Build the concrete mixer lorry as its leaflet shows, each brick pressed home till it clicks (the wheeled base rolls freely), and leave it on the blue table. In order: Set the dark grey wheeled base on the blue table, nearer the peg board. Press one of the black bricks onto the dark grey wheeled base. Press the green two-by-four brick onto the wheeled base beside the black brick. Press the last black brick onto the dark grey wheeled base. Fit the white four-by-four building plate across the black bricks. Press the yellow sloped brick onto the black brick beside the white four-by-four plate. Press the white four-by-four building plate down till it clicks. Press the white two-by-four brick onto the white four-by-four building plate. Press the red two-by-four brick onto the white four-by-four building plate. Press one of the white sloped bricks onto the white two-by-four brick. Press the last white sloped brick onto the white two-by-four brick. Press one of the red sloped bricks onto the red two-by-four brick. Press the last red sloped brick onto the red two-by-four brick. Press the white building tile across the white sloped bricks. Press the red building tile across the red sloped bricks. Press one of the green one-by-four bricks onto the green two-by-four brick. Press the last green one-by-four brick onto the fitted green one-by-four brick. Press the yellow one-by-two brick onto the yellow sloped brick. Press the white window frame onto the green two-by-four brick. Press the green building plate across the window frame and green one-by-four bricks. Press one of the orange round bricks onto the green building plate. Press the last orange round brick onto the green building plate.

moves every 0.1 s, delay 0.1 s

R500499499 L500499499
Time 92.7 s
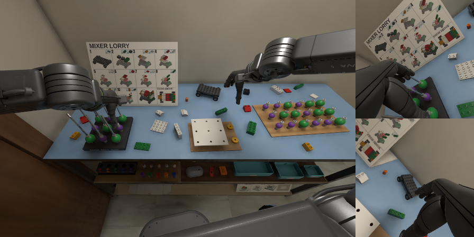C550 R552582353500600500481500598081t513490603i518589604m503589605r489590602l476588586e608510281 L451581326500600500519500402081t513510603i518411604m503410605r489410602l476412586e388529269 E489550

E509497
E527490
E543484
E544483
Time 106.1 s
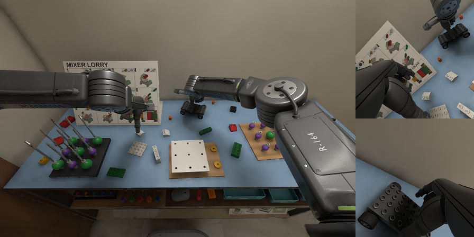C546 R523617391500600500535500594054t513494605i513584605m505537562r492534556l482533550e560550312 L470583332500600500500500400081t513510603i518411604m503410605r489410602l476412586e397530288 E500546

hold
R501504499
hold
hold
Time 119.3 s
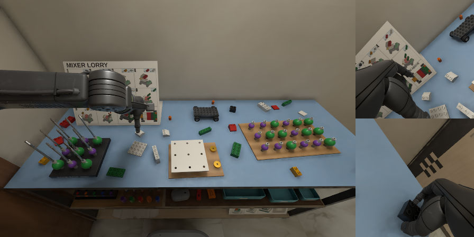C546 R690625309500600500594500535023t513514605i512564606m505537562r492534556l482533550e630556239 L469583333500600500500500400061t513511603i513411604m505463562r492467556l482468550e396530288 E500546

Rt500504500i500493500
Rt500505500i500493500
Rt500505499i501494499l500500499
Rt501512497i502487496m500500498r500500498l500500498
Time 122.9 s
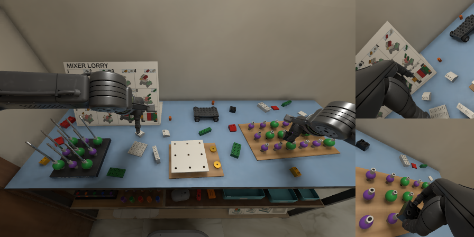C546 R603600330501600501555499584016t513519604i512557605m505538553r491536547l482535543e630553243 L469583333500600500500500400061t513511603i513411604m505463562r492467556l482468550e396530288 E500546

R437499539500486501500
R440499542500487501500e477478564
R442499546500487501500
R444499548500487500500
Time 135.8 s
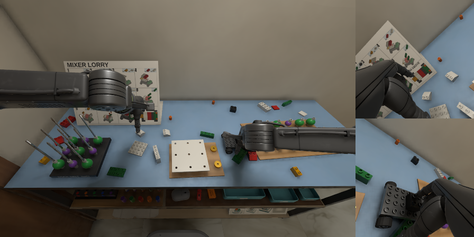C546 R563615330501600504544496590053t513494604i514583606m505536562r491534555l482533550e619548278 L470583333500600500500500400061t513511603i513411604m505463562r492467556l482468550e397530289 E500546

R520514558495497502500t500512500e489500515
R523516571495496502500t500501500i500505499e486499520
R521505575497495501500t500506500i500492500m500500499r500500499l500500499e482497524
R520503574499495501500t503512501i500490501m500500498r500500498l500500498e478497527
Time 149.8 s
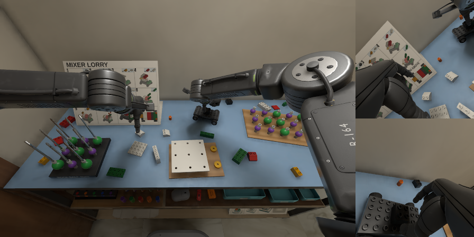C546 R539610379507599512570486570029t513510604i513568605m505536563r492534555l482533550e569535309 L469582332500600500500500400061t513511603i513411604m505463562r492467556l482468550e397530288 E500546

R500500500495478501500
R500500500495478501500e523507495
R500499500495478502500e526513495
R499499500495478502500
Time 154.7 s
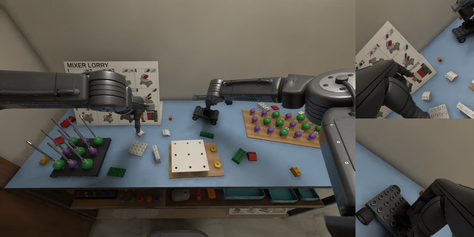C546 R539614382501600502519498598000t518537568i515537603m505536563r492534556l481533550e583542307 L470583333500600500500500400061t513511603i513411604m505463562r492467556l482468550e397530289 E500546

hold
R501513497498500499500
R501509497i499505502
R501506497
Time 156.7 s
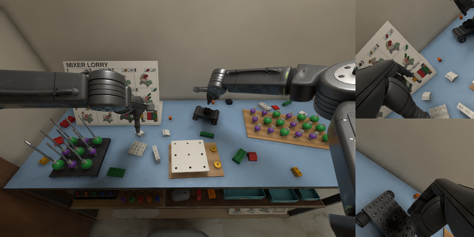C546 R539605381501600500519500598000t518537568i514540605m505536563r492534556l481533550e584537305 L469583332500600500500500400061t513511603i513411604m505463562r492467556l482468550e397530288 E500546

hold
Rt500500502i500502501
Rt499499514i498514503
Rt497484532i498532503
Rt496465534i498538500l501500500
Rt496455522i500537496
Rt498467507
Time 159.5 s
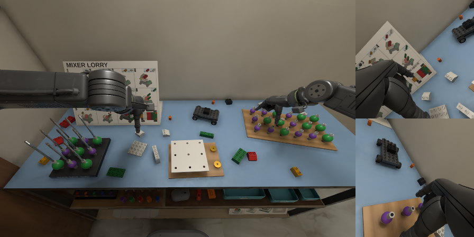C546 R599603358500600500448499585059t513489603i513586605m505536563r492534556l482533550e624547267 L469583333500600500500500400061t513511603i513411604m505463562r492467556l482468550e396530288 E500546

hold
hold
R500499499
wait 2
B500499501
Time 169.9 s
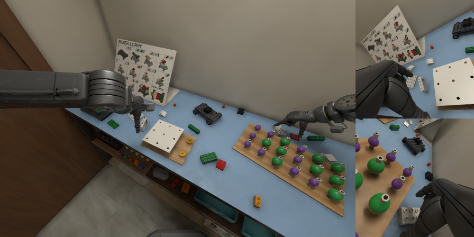C546 R622616348499600500425500566059t513489603i513586605m505536563r492534556l482533550e625555265 L469583333500600500500500400061t513511603i513411604m505463562r492467556l482468550e396530288 E500546

R499524500
R499518499
R497510497
R495504495501499500500
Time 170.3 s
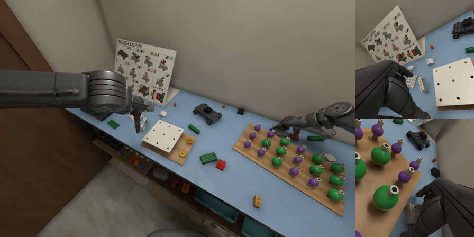C546 R622625348500600500425500566059t513489603i513586605m505536563r492534556l482533550e623557268 L469583333500600500500500400061t513511603i513411604m505463562r492467556l482468550e396530288 E500546

R491501493501498500500
R488499491501496500500
R486499491500495500500
R485499491500494500500
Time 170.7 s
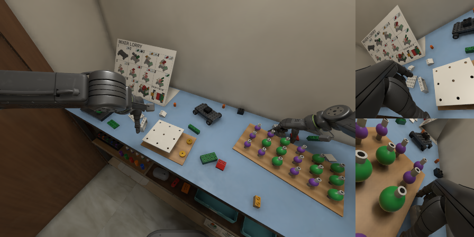C546 R620627347500600501424500565059t512489603i512586605m505536563r492534556l482533550e624557266 L469583332500600500500500400061t513511603i513411604m505463562r492467556l482468550e396530288 E500546

R488499493i501504498
R493499495500497500500i501505498
Ri501506498
R498499499
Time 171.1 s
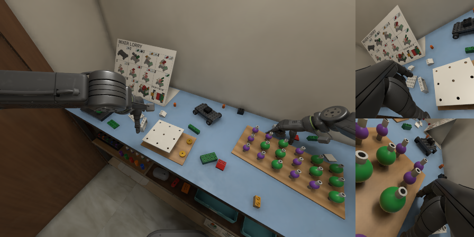C546 R616627345500600501421500561059t512489603i512586605m505536563r492534556l482533550e625556264 L469583332500600500500500400061t513511603i513411604m505463562r492467556l482468550e396530288 E500546

Ri502506498
hold
R498499498
R494499496500498500500
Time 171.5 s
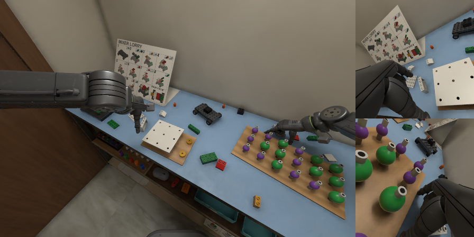C546 R616627345500600501420500560062t513489603i513591603m505536563r492534556l482533550e625557265 L469583332500600500500500400061t513511603i513411604m505463562r492467556l482468550e396530288 E500546

R490499494500496500500i501500500
R486499492500494500500i501499501
R484499491500494500500i501497501
R483500490500493500500
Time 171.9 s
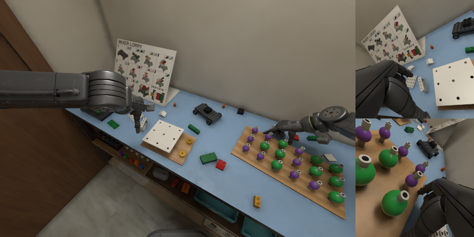C546 R614626344500600501418500558063t510488602i513592603m505536563r492534556l482533550e625556264 L469583333500600500500500400061t513511603i513411604m505463562r492467556l482468550e396530288 E500546

R483500490500494500500t505502501i500498501
R483500490500494500500i500497501
R483500490499494500500t506503501
R484500490499494500500t507504502
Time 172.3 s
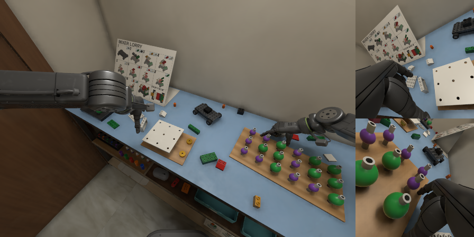C546 R609626341500600501415499552064t509487602i512591603m505536563r492534556l482533550e626556262 L469583333500600500500500400061t513511603i513411604m505463562r492467556l482468550e396530288 E500546

R484501489499493500500i501498501
R484501489500493500500
R484501488500494500500t503504501
R487501490500495500500t503505501
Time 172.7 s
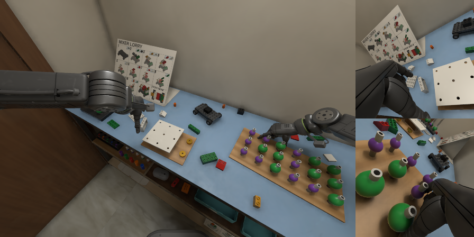C546 R605626339500600500411500546062t514488603i512589604m505536563r492534556l482533550e626556261 L469583333500600500500500400061t513511603i513411604m505463562r492467556l482468550e396530288 E500546

R492501494
R497498499t502505501i502499500
R501492504
R501481505
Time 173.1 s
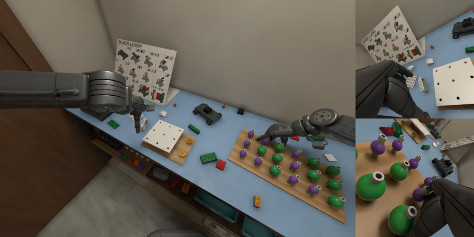C546 R602626337500600500409500542060t515490603i512588604m505536563r492534556l482533550e627556260 L469583333500600500500500400061t513511603i513411604m505463562r492467556l482468550e396530288 E500546

R501468504t500502500
R500454501t497498500i499501500
R500448499t497497500
R499458499i499501500
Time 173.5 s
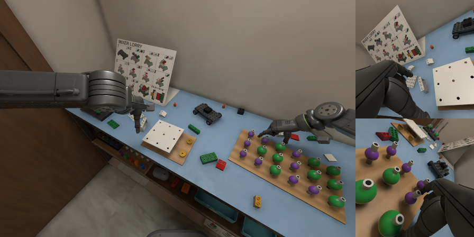C546 R602618338500600500409500542057t515493604i514588604m505536563r492534556l482533550e627554259 L469583332500600500500500400061t513511603i513411604m505463562r492467556l482468550e396530288 E500546

Rt499499500
R499489499
R499496499
hold
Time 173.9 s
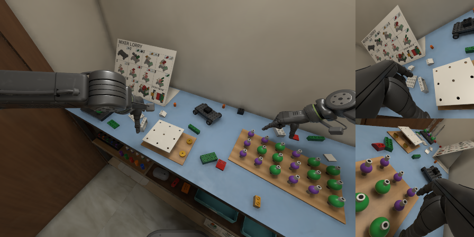C546 R602608338500600501409500542060t513490603i513589604m505536563r492534556l482533550e628553258 L469583333500600500500500400061t513511603i513411604m505463562r492467556l482468550e396530288 E500546

hold
hold
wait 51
R496501513500505500500e496496512 Le500500500
R492503526500510500500e493496521
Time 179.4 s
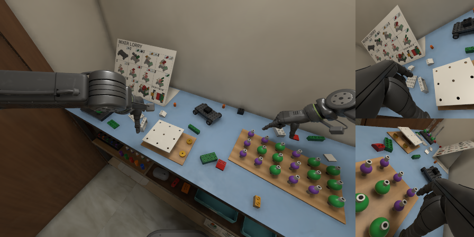C546 R602608338500600500409500542060t513490603i513589604m505536563r492534556l482533550e627552257 L469583333500600500500500400061t513511603i513411604m505463562r492467556l482468550e396530288 E500546

R488504538500514501500e489496531
R488507540501514501500e487498532
R491519530501511501500
R494533517
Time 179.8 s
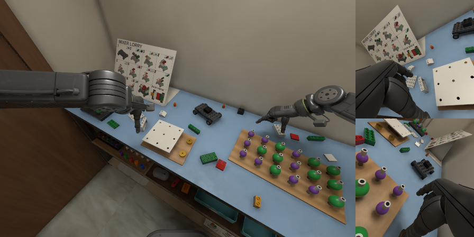C546 R599610349499600500416499554060t513490603i513589604m505536563r492534556l482533550e625551265 L469583333500600500500500400061t513511603i513411604m505463562r492467556l482468550e396530288 E500546

R497542506
R499543501
R500535499
R500525499
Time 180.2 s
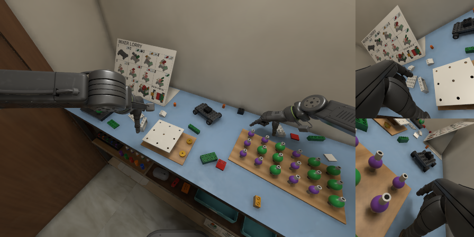C546 R598622352498600500418498557060t513490603i513589604m505536563r492534556l482533550e623554270 L469583332500600500500500400061t513511603i513411604m505463562r492467556l482468550e396530288 E500546

hold
R499506499
hold
hold
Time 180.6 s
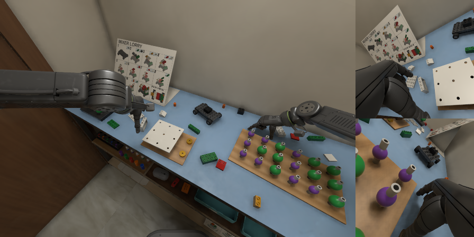C546 R599627352499600501418498557060t513490603i513589604m505536563r492534556l482533550e622557271 L469583332500600500500500400061t513511603i513411604m505463562r492467556l482468550e396530288 E500546

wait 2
R498500497500500499500t500499500
R496500495
R495500493499500499500
R494500493
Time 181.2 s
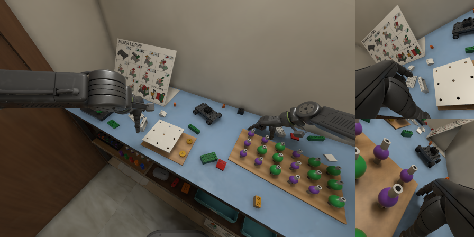C546 R598627351499600501418499557061t512489603i513589604m505536563r492534556l482533550e622557271 L469583332500600500500500400061t513511603i513411604m505463562r492467556l482468550e396530288 E500546

R493499492500499500500
R491499492500497500500
R489499491500496500500t501501500
R488499491500495500500
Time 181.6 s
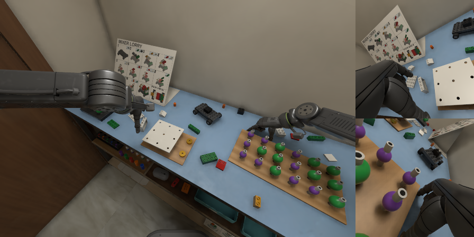C546 R596627349500600500417500556062t512489603i512589604m505536563r492534556l482533550e623557269 L469583332500600500500500400061t513511603i513411604m505463562r492467556l482468550e396530288 E500546

R488499491500495500500
R488499491500495500500t502501501
R489499490500495500500
R489499491500495500500i501500500
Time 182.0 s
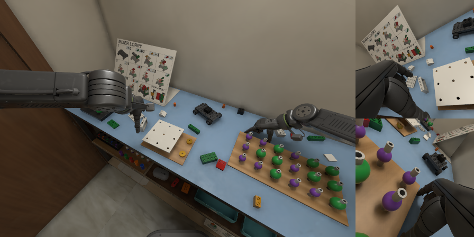C546 R593627347500600500414500551061t512489603i512589604m505536563r492534556l482533550e623556268 L469583332500600500500500400061t513511603i513411604m505463562r492467556l482468550e396530288 E500546

R492499493
hold
R497500497i501500500
hold
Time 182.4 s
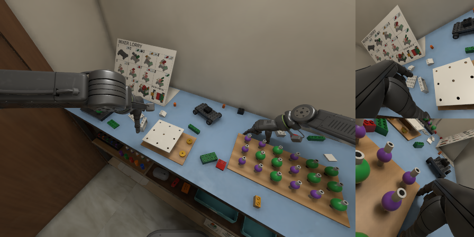C546 R591627345500600500412500548061t513489603i513589604m505536563r492534556l482533550e624556268 L469583332500600500500500400061t513511603i513411604m505463562r492467556l482468550e396530288 E500546

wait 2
Ri501500500
hold
Rt502501500
Ri501499500
Ri501497501
Ri501496501
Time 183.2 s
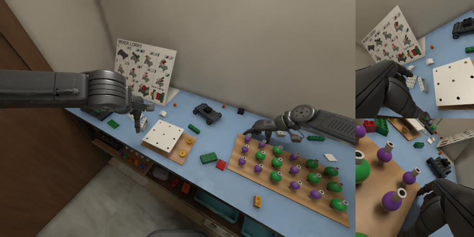C546 R590627345500600500412500548061t513489603i513589603m505536563r492534556l482533550e624556268 L469583332500600500500500400061t513511603i513411604m505463562r492467556l482468550e396530288 E500546

Ri500495501
Rt501502500i500495501
Ri500495502
Ri500494502
Rt503502500i501493502
Rt503503501i501493502
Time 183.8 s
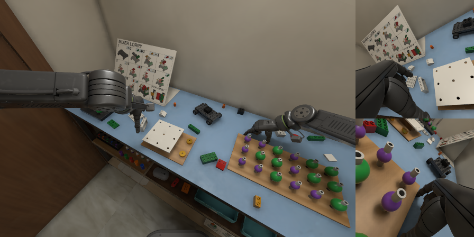C546 R590627345500600500412500548057t513491603i513585605m505536563r492534556l482533550e624556268 L469583333500600500500500400061t513511603i513411604m505463562r492467556l482468550e396530288 E500546

R500500499t502503501
Rt501502501i501494501
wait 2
Rt501500500
hold
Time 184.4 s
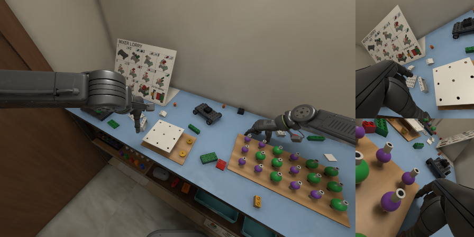C546 R590627345499600500412499548053t513493604i513582605m505536563r492534556l482533550e624556268 L469583333500600500500500400061t513511603i513411604m505463562r492467556l482468550e396530288 E500546

Ri500495501
hold
Ri500494501
Rt500501499
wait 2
Rt502500500
Rt501499501
Rt500498501
hold
